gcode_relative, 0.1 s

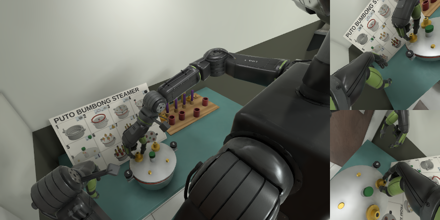R 404 193 941, 0 0 -100, 20 98 0, 11, tips 15 28 125, 17 64 126, 6 45 74, -10 41 65, -22 39 59. L 369 369 972, 0 0 -100, -93 36 0, 41, tips 15 -19 124, 23 -75 125, 6 -75 125, -10 -40 66, -22 -39 60. Base. Camera 11 356 1470, 61 -49 -62, -66 -75 -6

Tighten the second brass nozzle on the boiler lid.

T1 G91 G1 X0.0 Y0.0 Z0.0 A0.0 B0.0 C0.0 S5.1
T1 M100 (thumb) -3.4 2.8 0.0
T1 M100 (index) 3.6 -2.6 0.0
T2 G91 G1 X0.0 Y0.0 Z0.0 A0.0 B0.0 C0.0 S40.8
